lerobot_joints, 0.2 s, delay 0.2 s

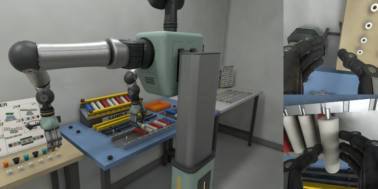R joints 90 5 -121 116 -72 -9 110, 335 -61 97, 0 -19 -98, 0 98 -19, 27, tips 0 -23 144, 23 22 146, 0 22 146, -23 21 146. L joints 100 82 -123 110 -71 -5 -63, 366 473 129, -6 -1 -100, 100 0 -6, 24, tips 0 22 145, 23 -20 147, 0 -20 147, -23 -20 147. Torso joints 890. Base. Camera -538 745 579, 71 -67 -23, -69 -73 0
{"right_j1.pos": 90.1, "right_j2.pos": 4.5, "right_j3.pos": -121.3, "right_j4.pos": 115.5, "right_j5.pos": -71.6, "right_j6.pos": -9.3, "right_j7.pos": 109.7, "right_grip.pos": 21, "right_thumb_x.pos": 0.0, "right_thumb_y.pos": -22.7, "right_thumb_z.pos": 144.4, "right_index_x.pos": 23.0, "right_index_y.pos": 21.7, "right_index_z.pos": 146.1, "right_middle_x.pos": 0.0, "right_middle_y.pos": 21.7, "right_middle_z.pos": 146.0, "right_ring_x.pos": -23.0, "right_ring_y.pos": 21.5, "right_ring_z.pos": 146.4, "left_j1.pos": 99.8, "left_j2.pos": 82.4, "left_j3.pos": -123.0, "left_j4.pos": 110.5, "left_j5.pos": -70.5, "left_j6.pos": -5.0, "left_j7.pos": -63.2, "left_grip.pos": 19, "left_thumb_x.pos": 0.0, "left_thumb_y.pos": 21.6, "left_thumb_z.pos": 144.7, "left_index_x.pos": 23.0, "left_index_y.pos": -20.0, "left_index_z.pos": 146.5, "left_middle_x.pos": 0.0, "left_middle_y.pos": -20.0, "left_middle_z.pos": 146.5, "left_ring_x.pos": -23.0, "left_ring_y.pos": -20.0, "left_ring_z.pos": 146.5, "t1.pos": 890.4, "forward.pos": 0.0, "left.pos": 0.0, "turn_left.pos": 0.0}

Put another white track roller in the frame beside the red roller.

{"right_j1.pos": 86.4, "right_j2.pos": -1.0, "right_j3.pos": -122.0, "right_j4.pos": 108.4, "right_j5.pos": -71.6, "right_j6.pos": -9.5, "right_j7.pos": 109.1, "right_grip.pos": 9, "right_thumb_x.pos": 0.0, "right_thumb_y.pos": -10.4, "right_thumb_z.pos": 140.1, "right_index_x.pos": 23.0, "right_index_y.pos": 15.5, "right_index_z.pos": 144.4, "right_middle_x.pos": 0.0, "right_middle_y.pos": 16.0, "right_middle_z.pos": 144.6, "right_ring_x.pos": -23.0, "right_ring_y.pos": 15.2, "right_ring_z.pos": 144.7, "left_j1.pos": 99.8, "left_j2.pos": 82.3, "left_j3.pos": -123.0, "left_j4.pos": 110.6, "left_j5.pos": -70.6, "left_j6.pos": -5.0, "left_j7.pos": -63.1, "left_grip.pos": 19, "left_thumb_x.pos": 0.0, "left_thumb_y.pos": 22.0, "left_thumb_z.pos": 144.8, "left_index_x.pos": 23.0, "left_index_y.pos": -20.3, "left_index_z.pos": 146.6, "left_middle_x.pos": 0.0, "left_middle_y.pos": -20.3, "left_middle_z.pos": 146.6, "left_ring_x.pos": -23.0, "left_ring_y.pos": -20.3, "left_ring_z.pos": 146.6, "t1.pos": 890.6, "forward.pos": 0.0, "left.pos": -0.1, "turn_left.pos": 0.0}
